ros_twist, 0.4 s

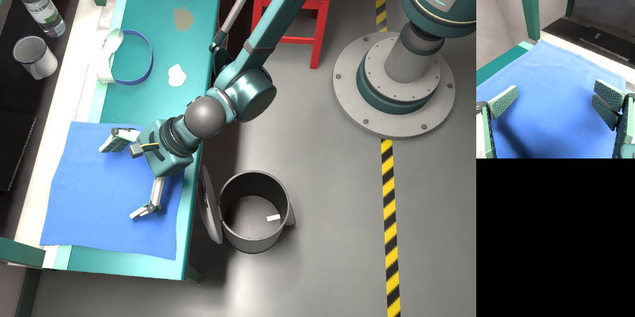R 1212 -97 776, 72 -27 -64, -28 -96 9, 164. Camera 1170 317 1720, -21 -28 -94, -76 64 -2

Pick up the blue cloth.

twist: {linear: {x: 0.000, y: 0.000, z: -0.024}, angular: {x: 0.00, y: 0.00, z: 0.00}}
gripper: {position: 0.164}
